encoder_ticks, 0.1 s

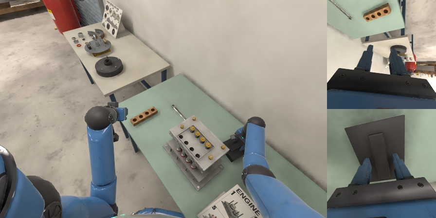R joints 16 30 50 0 -80 38, 582 -363 61, 0 0 -100, 81 58 0, 52. L joints 8 0 142 0 -100 0, 488 273 366, 66 9 -74, -15 99 0, 40. Torso joints 845. Base. Camera 105 12 924, 61 10 -79, 17 -99 0
2233,2395,2614,2047,1138,2480,52,2139,2047,3660,2047,915,2052,40,845,0,0,2048

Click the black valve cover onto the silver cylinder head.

2234,2400,2584,2047,1163,2480,52,2139,2047,3660,2047,915,2052,40,845,0,0,2048
